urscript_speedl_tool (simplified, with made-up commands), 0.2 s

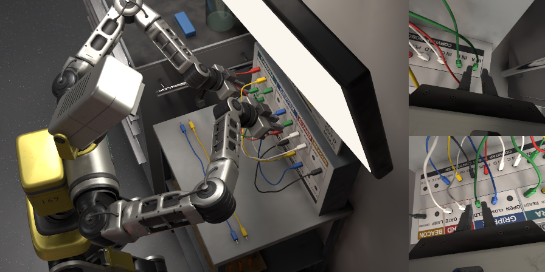R 192 1382 987, 69 67 28, -37 -1 93, 22. L 106 1479 1193, 69 67 28, -38 0 92, 22. Base. Camera 1603, -1 83 56, 100 1 0

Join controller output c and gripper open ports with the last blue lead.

right: speedl(in_tool([0.113, -0.008, -0.155, 0.14, -0.01, 0.12]), a=5)
right: rq_move(204)
left: speedl(in_tool([0.097, 0.024, -0.157, -0.13, 0.00, -0.13]), a=5)
left: rq_move(204)
set_base([0.000, 0.000, 0.00])
